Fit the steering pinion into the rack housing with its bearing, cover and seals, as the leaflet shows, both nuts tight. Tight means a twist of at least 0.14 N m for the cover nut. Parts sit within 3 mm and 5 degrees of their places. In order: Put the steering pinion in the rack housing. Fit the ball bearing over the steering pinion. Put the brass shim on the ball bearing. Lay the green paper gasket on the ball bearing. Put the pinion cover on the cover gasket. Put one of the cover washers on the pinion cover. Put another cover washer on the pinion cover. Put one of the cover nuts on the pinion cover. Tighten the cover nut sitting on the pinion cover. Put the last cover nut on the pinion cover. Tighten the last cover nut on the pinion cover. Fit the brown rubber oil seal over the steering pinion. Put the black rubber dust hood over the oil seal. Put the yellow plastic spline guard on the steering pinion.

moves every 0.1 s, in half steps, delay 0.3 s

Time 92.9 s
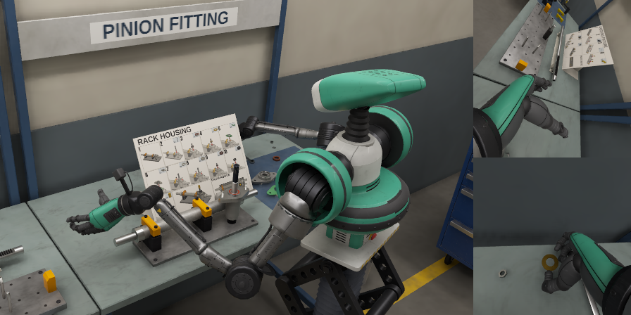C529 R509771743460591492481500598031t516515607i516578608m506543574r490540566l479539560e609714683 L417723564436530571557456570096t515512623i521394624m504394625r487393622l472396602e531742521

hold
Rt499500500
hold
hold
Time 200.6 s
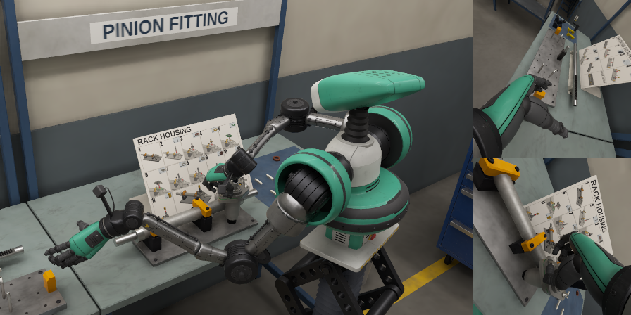C529 R512737612520593532414500551012t518528607i518567608m506543574r490540566l479539560e569683657 L409732537433548557549470582096t515512623i521394624m504394625r487393622l472396602e528743538

hold
hold
hold
hold
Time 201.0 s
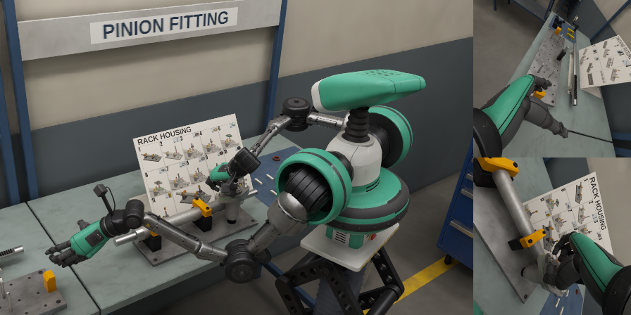C529 R514737613519593532414500551012t518528606i518567608m506543574r490540566l479539560e570683658 L409731538433548557549470582096t515512623i521394624m504394625r487393622l472396602e528743538

hold
hold
R496502518
R493502530
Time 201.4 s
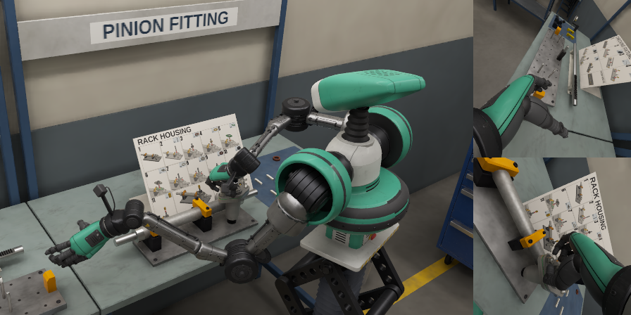C529 R514737613519593532414500551013t518527606i518567608m506543574r490540566l479539560e570683658 L409731538433548557549470582096t515512623i521394624m504394625r487393622l472396602e528743538

R492502514
R491500485
R485500471t500501500
R481500469
R499500482
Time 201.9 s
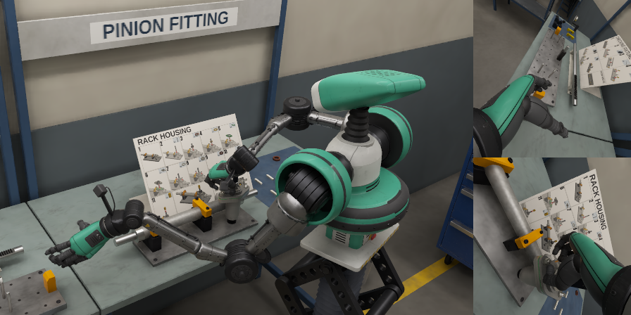C529 R513737617519593532414500551013t517527607i518567608m506543574r490540566l479539560e571683660 L409731538433548557549470582096t515512623i521394624m504394625r487393622l472396602e528743538

R523500497t501502499
R522500525e514492528
R505500542
R492498523
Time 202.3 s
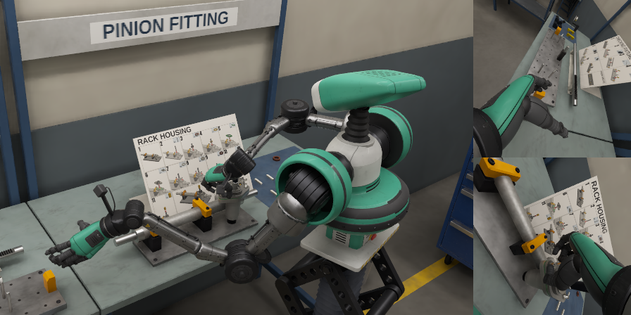C529 R511737611520593532414500551013t517527607i518567608m506543574r490540566l479539560e569683655 L409732537433548557549470582096t515512623i521394624m504394625r487393622l472396602e528743538

R488500488
R482500468
R482500468
R501500483t503502499
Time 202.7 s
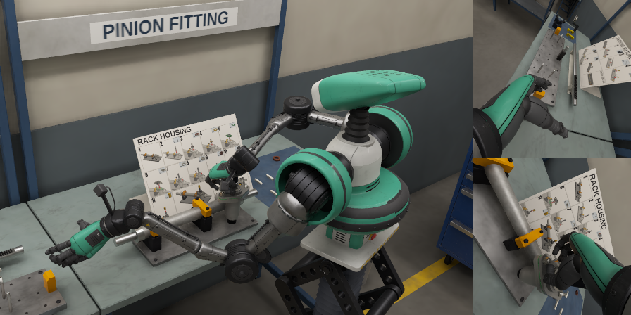C529 R513737617519593532414500551012t517528606i518567608m506543574r490540566l479539560e571682660 L409731538433548557549470582096t515512623i521394624m504394625r487393622l472396602e528743538

R522500499
R522500525t501500500
R503500541t499500500
R492500523
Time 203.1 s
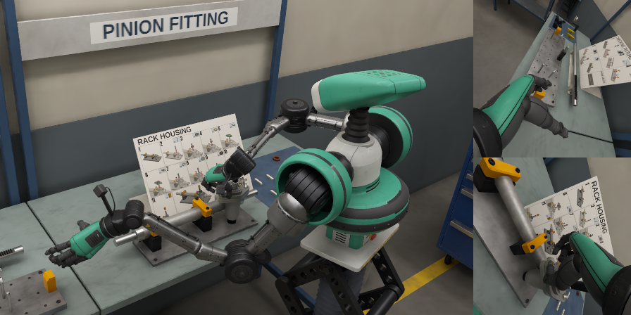C529 R511737611520593532414500551012t517528606i518567608m506543574r490540566l479539560e569683655 L409732537433548557549470582096t515512623i521394624m504394625r487393622l472396602e528743538

R488500488
R484500468
R482500468
R499500482t503501499e490494482
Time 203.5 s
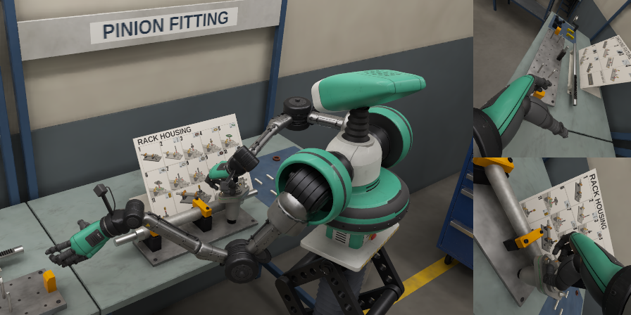C529 R513737617519593532414500551013t518527606i518567608m506543574r490540566l479539560e571683660 L409731538433548557549470582096t515512623i521394624m504394625r487393622l472396602e528743538

R522500499
R521498527
R505498542
R493500521
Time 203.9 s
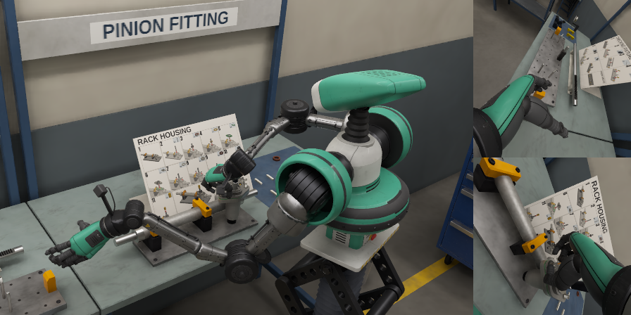C529 R511737611520593532414500551012t517528606i518567608m506543574r490540566l479539560e569683655 L409732537433548557548470582096t515512623i521394624m504394625r487393622l472396602e528743538

R489500486
R482500468
R481500469t501501500
R501500483
